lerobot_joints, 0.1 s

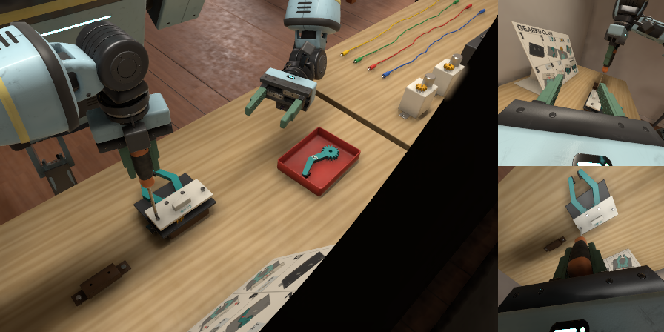R joints 128 13 -92 109 -79 87 -73, 388 9 211, 0 0 -100, 20 98 0, 29. L joints -9 115 -15 123 -128 -57 15, 394 271 200, 42 -91 0, -91 -42 0, 66. Torso joints 412. Base. Camera 838 -115 688, -53 42 -74, 60 80 2
{"right_j1.pos": 127.6, "right_j2.pos": 13.4, "right_j3.pos": -91.9, "right_j4.pos": 109.1, "right_j5.pos": -79.3, "right_j6.pos": 87.0, "right_j7.pos": -73.4, "right_grip.pos": 26, "left_j1.pos": -9.0, "left_j2.pos": 114.5, "left_j3.pos": -15.2, "left_j4.pos": 122.7, "left_j5.pos": -127.7, "left_j6.pos": -57.3, "left_j7.pos": 14.7, "left_grip.pos": 60, "t1.pos": 411.6, "forward.pos": 0.0, "left.pos": 0.0, "turn_left.pos": 0.0}

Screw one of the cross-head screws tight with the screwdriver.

{"right_j1.pos": 126.4, "right_j2.pos": 12.7, "right_j3.pos": -90.3, "right_j4.pos": 108.4, "right_j5.pos": -80.0, "right_j6.pos": 89.0, "right_j7.pos": -99.6, "right_grip.pos": 0, "left_j1.pos": -8.4, "left_j2.pos": 114.7, "left_j3.pos": -15.6, "left_j4.pos": 122.9, "left_j5.pos": -127.6, "left_j6.pos": -57.5, "left_j7.pos": 14.7, "left_grip.pos": 60, "t1.pos": 410.1, "forward.pos": 0.0, "left.pos": 0.0, "turn_left.pos": 0.0}
